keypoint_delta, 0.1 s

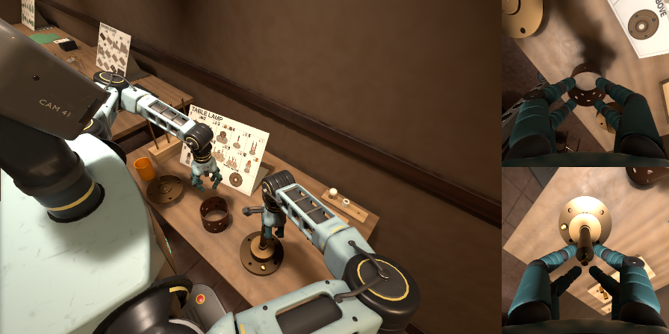R 79 671 364, 0 100 0, -11 0 99, 20, tips 18 -19 131, 19 18 131, -19 13 131, -19 -13 131. L -146 667 545, 0 100 0, 95 0 33, 27, tips 19 22 131, 19 -21 131, -19 -21 131, -19 21 131. Base. Camera 857, 2 72 69, 100 -2 0

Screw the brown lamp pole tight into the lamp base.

R498499493489501516512501483t500504499i500492498m500495498r500505498 L500500500504500502496500499t500500500i500500500m500500500r500500500 B500500500
